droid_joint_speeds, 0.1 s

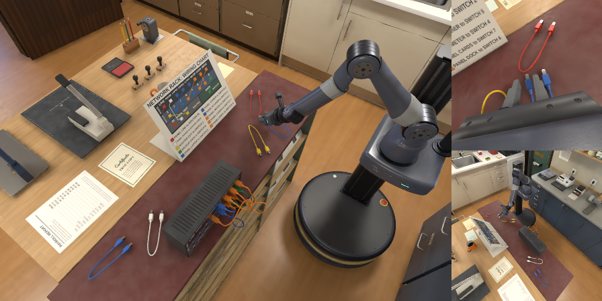R joints 67 55 91 84 -27 128, 186 -561 918, -21 -67 -71, -95 30 0, 28. Torso joints 583. Base. Camera 1075 -150 2005, -47 -33 -82, -58 81 0

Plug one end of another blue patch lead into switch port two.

[-0.01, 0.05, -0.01, -0.08, -0.01, 0.10, 0.75, 0.000, 0.000, 0.000, 0.00]
